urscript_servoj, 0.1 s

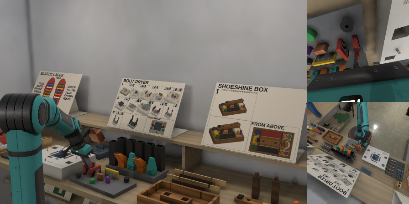R joints -14 -6 120 -20 47 48, 638 85 843, 39 -17 -91, 39 92 0, 11. Camera -790 -626 1461, 95 25 -19, 26 -97 0
servoj([-0.2439, -0.0987, 2.1018, -0.3569, 0.8141, 0.8455])
rq_move(230)

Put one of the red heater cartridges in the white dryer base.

servoj([-0.2433, -0.1110, 2.0726, -0.3440, 0.8533, 0.8264])
rq_move(255)
